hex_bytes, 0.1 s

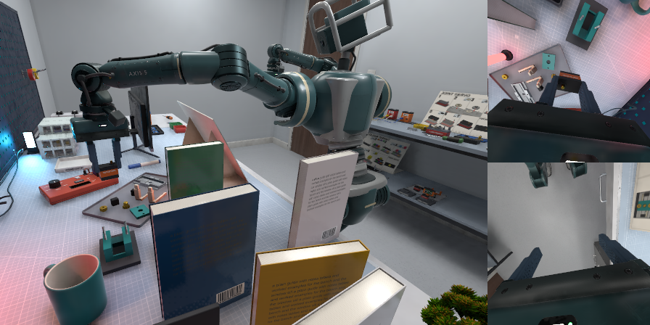R 146 143 1246, 0 100 0, -87 0 -50, 110. L -333 251 559, -1 100 -1, -77 -1 -64, 39. Base. Camera 432, 2 38 93, 100 -5 0

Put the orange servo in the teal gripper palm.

8008008008008008000008A18397EF7F17FF675FEA800800800
